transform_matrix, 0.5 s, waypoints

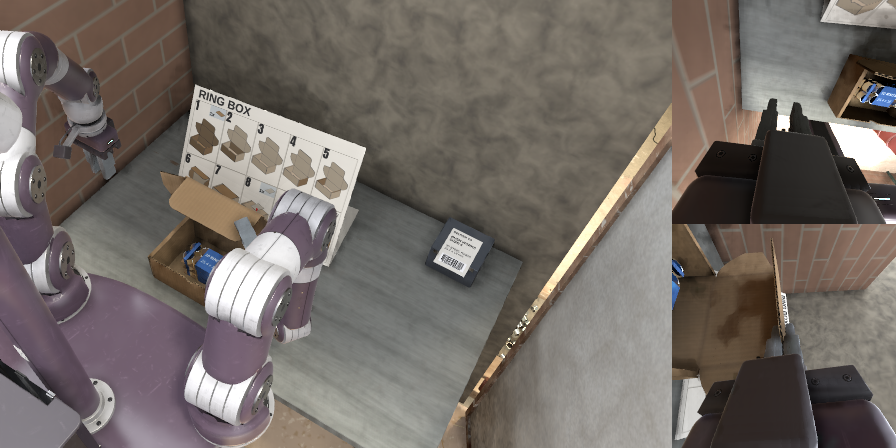R 379 16 1078, 54 84 10, -19 1 98, 6. L 352 357 1064, -1 0 -100, 0 -100 0, 21. Base. Camera -202 -430 2056, 56 24 -79, 49 -87 9
right matrix: -0.821 -0.186 0.540 0.379 0.548 0.006 0.836 0.016 -0.158 0.983 0.097 1.078; gripper: 0.006
left matrix: 1.000 -0.001 -0.006 0.352 -0.001 -1.000 0.000 0.357 -0.006 0.000 -1.000 1.064; gripper: 0.021
base: 0.000 0.000 0.000

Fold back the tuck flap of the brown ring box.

right matrix: -0.767 -0.401 0.501 0.381 0.546 0.001 0.838 0.016 -0.336 0.916 0.218 1.068; gripper: 0.004
left matrix: 1.000 -0.015 -0.005 0.353 -0.015 -1.000 0.004 0.356 -0.005 -0.004 -1.000 1.064
